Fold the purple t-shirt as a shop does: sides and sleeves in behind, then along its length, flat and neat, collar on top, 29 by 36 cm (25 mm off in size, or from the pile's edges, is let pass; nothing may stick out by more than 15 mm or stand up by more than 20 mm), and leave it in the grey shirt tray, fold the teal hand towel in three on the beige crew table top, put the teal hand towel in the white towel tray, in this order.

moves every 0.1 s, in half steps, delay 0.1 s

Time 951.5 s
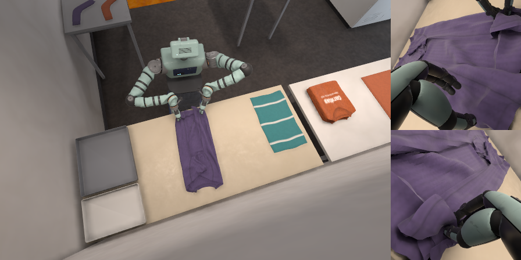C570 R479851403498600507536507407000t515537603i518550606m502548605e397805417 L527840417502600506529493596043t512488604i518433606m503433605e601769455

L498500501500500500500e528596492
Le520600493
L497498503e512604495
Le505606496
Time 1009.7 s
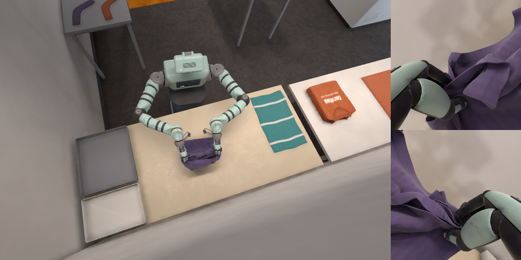C570 R496810311511592462524460411003t514533603i518550606m505548605e418787382 L548810323506592461486540591000t513464602i517450605m504452604e597788412

R496458514490500498500 L495458515490500498500
R493456514490500498500 L496458514490498498500i500523489
R493460514490500498500t503530483 L495458512489500499500
R495460512489500496500 L492458512489500499500
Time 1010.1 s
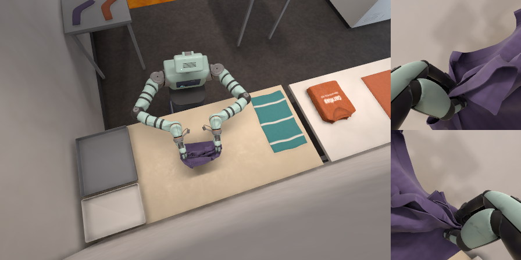C570 R494801314512588455523453415003t514534603i518550606m505548605e416785384 L547801325507588453486547587000t513464602i517450605m504452604e598785414

R493458511489500496500 L495460512490500498500
R493458511490500498500 L495460512490500498500m500511495
R493458511490500498500 L492458512489500499500
R495458512490500498500 L493458511489500499500
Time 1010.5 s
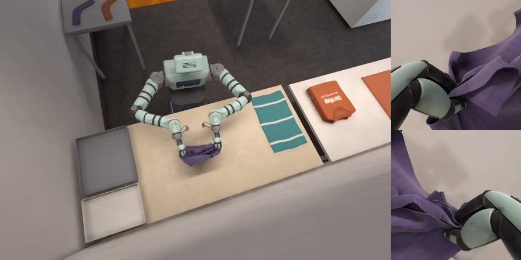C570 R493792315514584448522446419003t514534603i518550606m505548605e413782385 L546792327509584447487554583000t513464602i517450605m503452604e598782414

R493458511490500498500 L493458511490500498500t504472484
R492460509490500498500 L495460510490500498500
R495476507493500498500 L497474508
L498490504i500524488
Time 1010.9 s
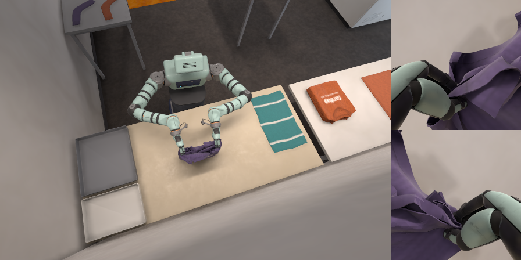C570 R492786316516581443522441422002t514534603i518550606m505548605e412781386 L545786328510581442487559580000t513464602i517450605m503452605e598780414

R500496503
hold
hold
hold
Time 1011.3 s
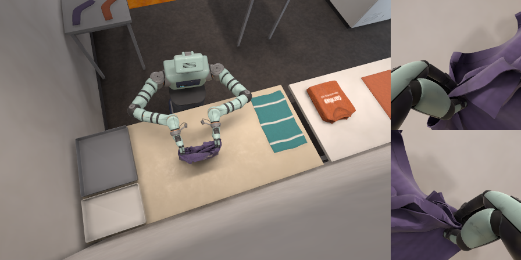C570 R492786316516581443522441422002t514534603i518550606m505548605e411781386 L545786328509581442487558580000t513464603i517450605m503452605e598780414

hold
L500496503
hold
hold
